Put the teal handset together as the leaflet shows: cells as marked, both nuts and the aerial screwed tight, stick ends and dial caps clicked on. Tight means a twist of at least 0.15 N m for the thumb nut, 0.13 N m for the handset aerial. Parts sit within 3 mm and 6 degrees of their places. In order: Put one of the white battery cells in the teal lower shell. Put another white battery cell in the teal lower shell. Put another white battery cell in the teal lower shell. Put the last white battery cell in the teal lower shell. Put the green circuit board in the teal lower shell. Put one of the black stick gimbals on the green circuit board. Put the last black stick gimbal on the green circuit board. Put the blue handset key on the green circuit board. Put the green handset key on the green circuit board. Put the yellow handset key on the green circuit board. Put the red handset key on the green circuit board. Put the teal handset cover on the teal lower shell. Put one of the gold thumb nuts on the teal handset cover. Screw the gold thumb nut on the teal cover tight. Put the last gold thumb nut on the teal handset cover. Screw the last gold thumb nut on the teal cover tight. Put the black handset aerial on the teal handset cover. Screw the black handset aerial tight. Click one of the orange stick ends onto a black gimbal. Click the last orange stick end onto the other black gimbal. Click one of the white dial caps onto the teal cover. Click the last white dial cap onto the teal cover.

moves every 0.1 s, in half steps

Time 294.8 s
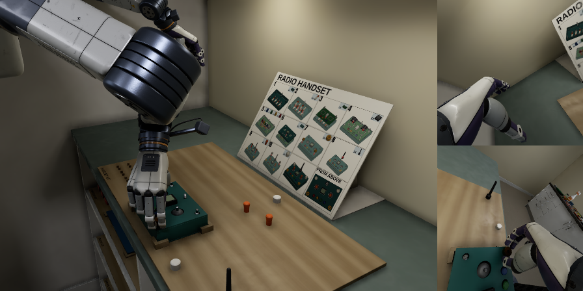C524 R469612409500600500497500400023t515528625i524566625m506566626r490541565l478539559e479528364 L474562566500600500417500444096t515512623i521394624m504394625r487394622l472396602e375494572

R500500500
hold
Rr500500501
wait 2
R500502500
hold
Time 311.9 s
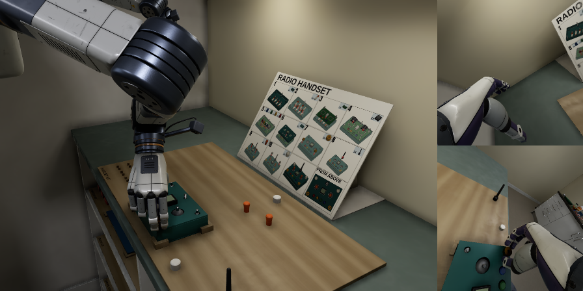C524 R469612409500600500510500401023t515528624i524565625m506566625r490541566l479539560e481525366 L474562566500600500417500444096t515512623i521394624m504394625r487394622l472396602e375494572

R501500502500510500500
R501500502500522500500t500505500i500496500m500495500
R500500500500538500500t500499500i500496500m501500500
R500500500500564500500t500502499i500499500m500498499
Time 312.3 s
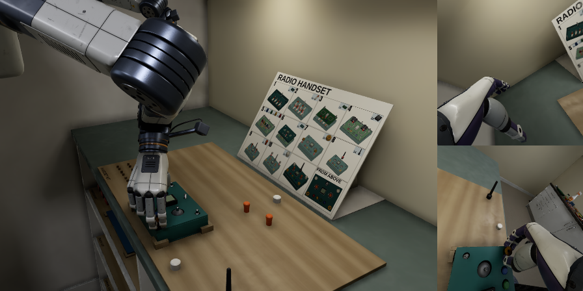C524 R469612409500600500497500400016t515531625i524561626m506562626r490541566l479539560e481526366 L474562566500600500417500444096t515512623i521394624m504394625r487394622l472396602e375494572

R500500500500588500500t501507498i499498499m500496498r500500499l500501498
R500500500500602500500t501509498i499497499r500500497l500500497
R498500501500608500500l501500497
R498500501500608500500t501508498i499496499m500496499r500500497l501500497e486484465
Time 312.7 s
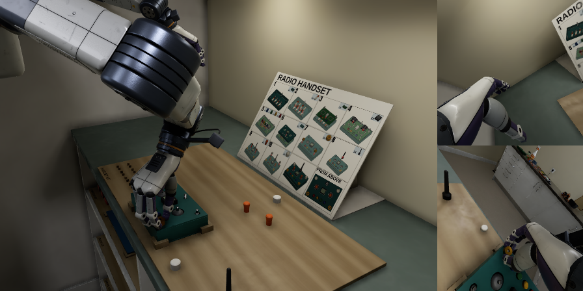C524 R469613409501600500440500420014t515532624i524561625m506562625r490541563l479539557e479525362 L475562566500600500417500444096t515512623i521394624m504394625r487394622l472396602e375494572

R498500501501606502500t501509497i499495498m500495498r500500497
R500500500502606501500t500508498i499496499m500496499l500500498
R500500500502604499500t500509497i499496498m500496498r500500497l500500498
R500498500500604500500t500508498l500500498
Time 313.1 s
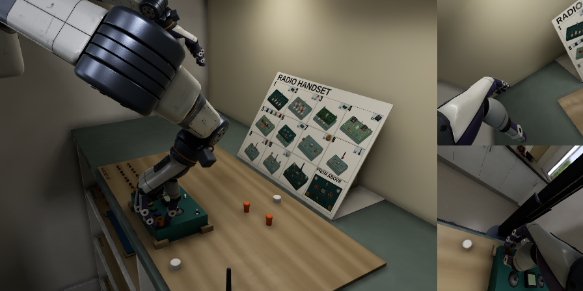C524 R469613409500600499401500487014t515532624i524561625m506561625r491540560l479539554e475522353 L475562566500600500417500444096t515512623i521394624m504394625r487394622l472396602e375494572

R500500500500606500500t500507498i499497499m500497499r499500497l500501498
R500500500502606499500r499501498
R500498500502602499500l500501499
R500498500502584499500
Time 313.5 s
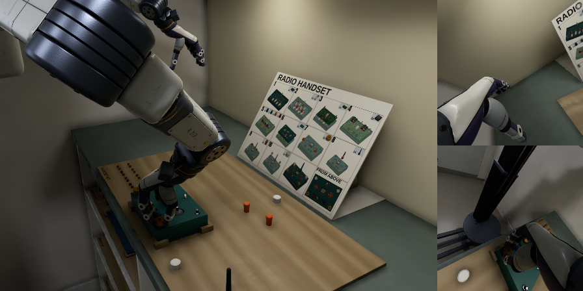C524 R469613409500600499415500552014t515532624i524561625m506562625r490541558l478540552e468515343 L474562566500600500417500444096t515512623i521394624m504394625r487394622l472396602e375494572

R500498500502564499500r500501499l500501499
R501500502502536499500
R501500502500516500500
hold
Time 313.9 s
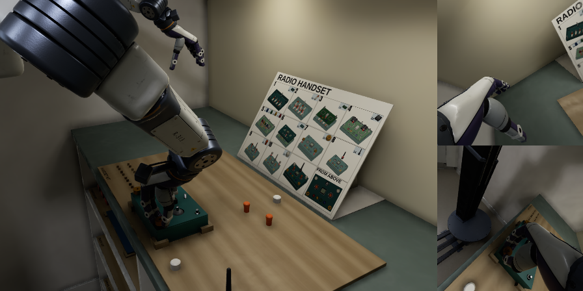C524 R469613409500600500429500570014t514532624i524561625m506562625r490542557l478541552e465512339 L474562566500600500417500444096t515512623i521394624m504394625r487394622l472396602e375494572

hold
hold
R501500502502496499500t501503499i500498499m500498499
R502500501502490499500t500501500i500501500m500500501
R502500501502484499500t500498500i500502500m500502500
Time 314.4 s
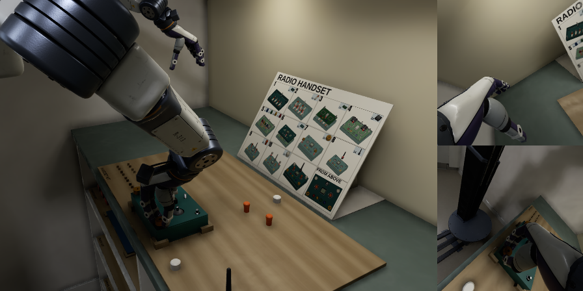C524 R469613409500600500426500567016t515531624i524562625m506562626r490542557l478541552e465512339 L474562566500600500417500444096t515512623i521394624m504394625r487394622l472396602e375494572

R501500502499474498500t500497500i500503500m500503500
R500500500499454498500e522514525
R500500500498430501500m500502500
R500500500498408501500i500501500m500502500r500500502l500499502
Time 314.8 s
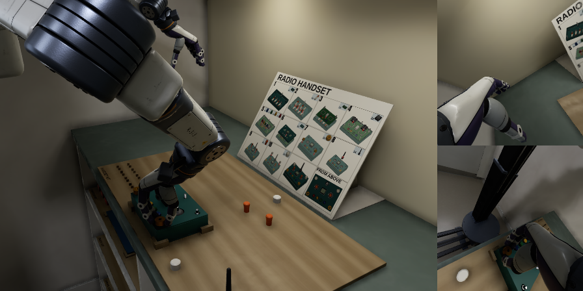C524 R469612409501600501411500546021t515529624i524564625m506565626r490542557l478541552e468514343 L474562566500600500417500444096t515512623i521394624m504394625r487394622l472396602e375494572

R498500501498394501500m500501500r500499504l500499504
R500500500500388500500l500499503
R500500500498388501500r500497504l501498503
R500502500498388499500r500498503l501498503
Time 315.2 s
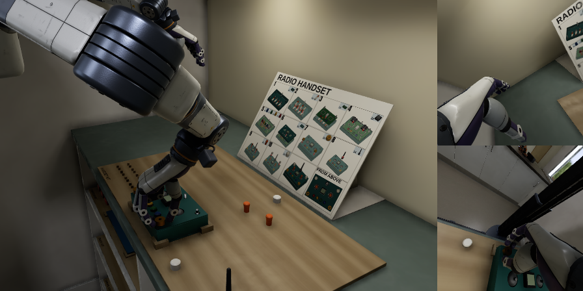C524 R469612409500600501405500468022t515529624i524565625m506566626r490539562l478539556e475521353 L475562566500600500417500444096t515512623i521394624m504394625r487394622l472396602e375494572

R498502501498386499500r500499503e528522556
R498500501498384499500
R500500500498388499500r500501502l500500501
R499500498498406501500l500500501
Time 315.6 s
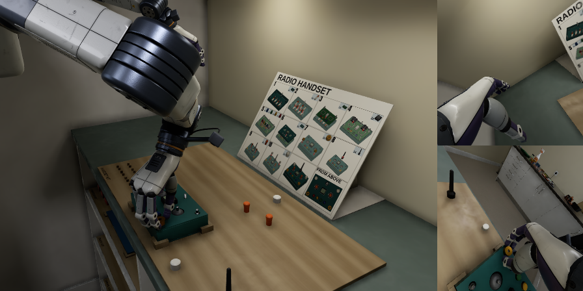C524 R469612409500600501443501418022t515529624i524565625m506566626r490539564l479538558e479525362 L475562566500600500417500444096t515512623i521394624m504394625r487394622l472396602e375494572

R498500499498430501500
R498500499498460501500r500501501l500501501
hold
Rr500500501
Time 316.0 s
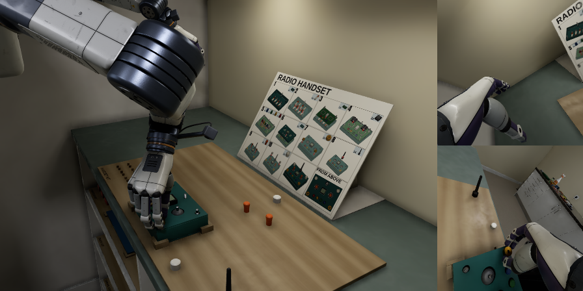C524 R469612409500600500473500404022t515528624i524565625m506566626r490540566l478539559e480526365 L474562566500600500417500444096t515512623i521394624m504394625r487394622l472396602e375494572

hold
hold
R500500500502504499500t500504500i500496500m500494499
R500500500502510499500
R499500498500522500500t500504500i500496500m500495500
